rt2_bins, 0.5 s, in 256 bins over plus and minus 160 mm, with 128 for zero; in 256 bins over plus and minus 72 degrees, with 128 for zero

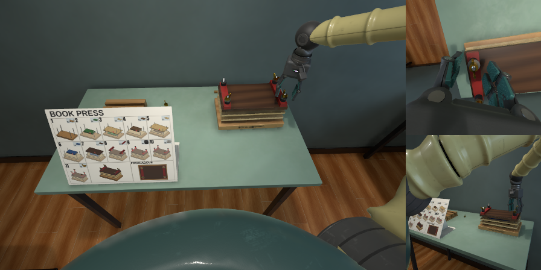R 666 -519 191, 0 0 -100, 58 81 0, 54. Head -14 52. Camera 124 -20 722, 60 -15 -79, -25 -97 0

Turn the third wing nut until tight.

0 128 128 128 128 128 165 132 128 128
